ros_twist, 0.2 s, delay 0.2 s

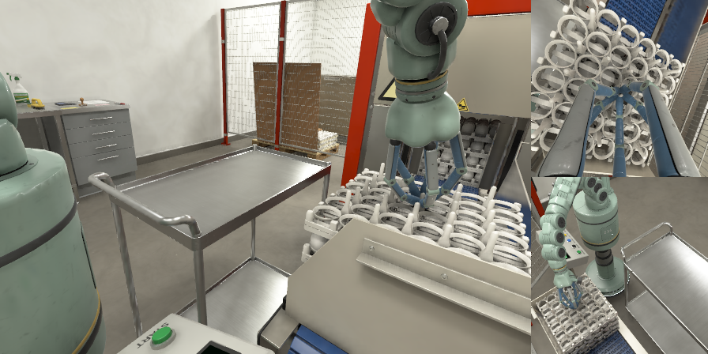R 520 -466 251, 42 -13 -90, -43 -90 -7, 3, tips 0 -6 192, 7 -2 192, 5 6 191, -5 7 191, -8 -3 191. Camera 7 -509 450, 75 56 -36, 61 -79 3

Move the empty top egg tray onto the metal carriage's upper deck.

twist: {linear: {x: 0.001, y: 0.006, z: 0.047}, angular: {x: 0.06, y: 0.15, z: 0.00}}
gripper: {position: 0.030}
thumb: {thumb_x: 0.000, thumb_y: 0.000, thumb_z: 0.000}
index: {index_x: 0.000, index_y: 0.000, index_z: 0.000}
middle: {middle_x: 0.000, middle_y: 0.000, middle_z: 0.000}
ring: {ring_x: 0.000, ring_y: 0.000, ring_z: 0.000}
little: {little_x: 0.000, little_y: 0.000, little_z: 0.000}
